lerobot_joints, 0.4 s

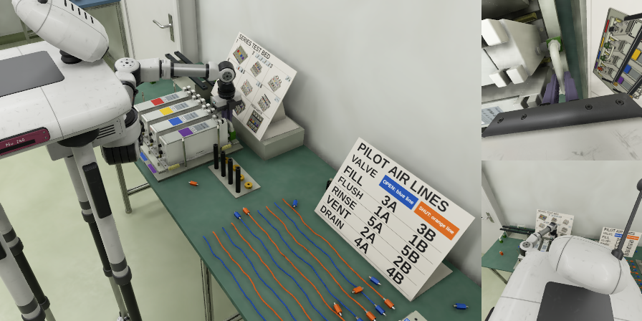R joints -70 99 96 95 81 83 -114, 738 202 92, 0 0 -100, 100 -1 0, 12. Torso joints 669. Base. Camera -15 -1045 1082, 42 64 -64, 84 -55 1
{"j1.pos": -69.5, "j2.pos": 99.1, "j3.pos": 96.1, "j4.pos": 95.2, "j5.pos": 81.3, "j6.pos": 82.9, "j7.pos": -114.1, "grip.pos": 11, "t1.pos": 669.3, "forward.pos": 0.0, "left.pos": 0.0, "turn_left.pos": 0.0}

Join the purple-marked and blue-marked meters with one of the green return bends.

{"j1.pos": -69.5, "j2.pos": 99.1, "j3.pos": 96.1, "j4.pos": 95.2, "j5.pos": 81.3, "j6.pos": 83.0, "j7.pos": -114.1, "grip.pos": 20, "t1.pos": 669.3, "forward.pos": -0.1, "left.pos": 0.2, "turn_left.pos": 0.0}
